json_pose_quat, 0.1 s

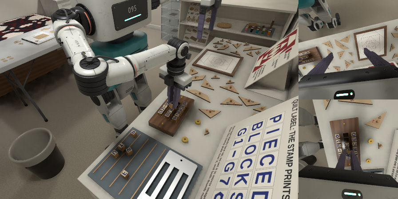R 412 -67 867, 0 0 -100, 99 -15 0, 18. L 339 340 1037, 0 0 -100, 0 100 0, 128. Base. Camera 691 -540 1387, -49 56 -67, 77 63 -4
{"right": {"position": [0.412, -0.067, 0.867], "rotation": [0.001, 0.758, 0.652, -0.003], "gripper": 0.018}, "left": {"position": [0.339, 0.340, 1.037], "rotation": [0.000, -0.001, 1.000, 0.000], "gripper": 0.128}, "base": [0.000, 0.000, 0.000]}

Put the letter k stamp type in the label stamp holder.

{"right": {"position": [0.407, -0.039, 0.867], "rotation": [-0.002, 0.720, 0.694, 0.001], "gripper": 0.010}}
